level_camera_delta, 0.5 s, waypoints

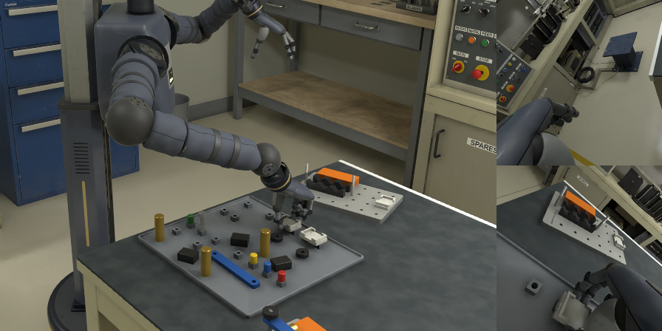R 121 773 1420, 0 100 1, 75 0 66, 34, tips 15 21 124, 24 70 126, 6 71 125, -10 40 66, -21 39 60. L 93 546 2090, 0 100 0, -100 0 -3, 96, tips 15 12 123, 21 -106 124, 4 -106 125, -12 -107 122, -28 -104 102. Base. Camera 802, 1 41 91, 100 -3 0

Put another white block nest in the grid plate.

R500495500500500500482t502523494i498488497m499490497r500500495l501500497 B500500500
